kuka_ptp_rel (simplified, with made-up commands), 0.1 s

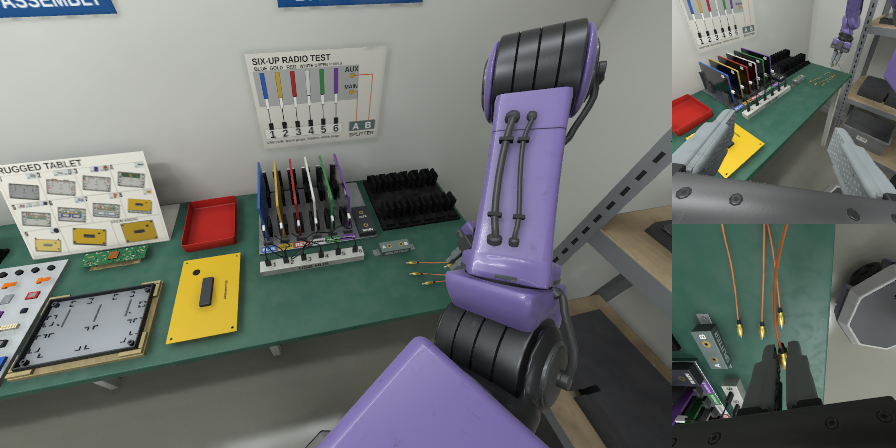R joints 149 32 -68 119 -134 46 -18, 206 -567 938, 22 12 -97, -88 45 -15, 11. L joints 149 108 41 127 -14 -76 128, 383 216 1187, 13 -95 -29, -98 -8 -18, 94. Torso joints 818. Base. Head -42 47. Camera 109 -54 1534, 51 -46 -73, -67 -74 0

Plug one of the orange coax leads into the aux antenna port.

R: PTP_REL {A1 0.88, A2 -3.36, A3 -1.86, A4 1.63, A5 2.31, A6 0.46, A7 -3.49}
R: GRIP(0.1)
L: PTP_REL {A1 -0.04, A2 0.08, A3 0.04, A4 0.08, A5 -0.07, A6 0.00, A7 0.03}
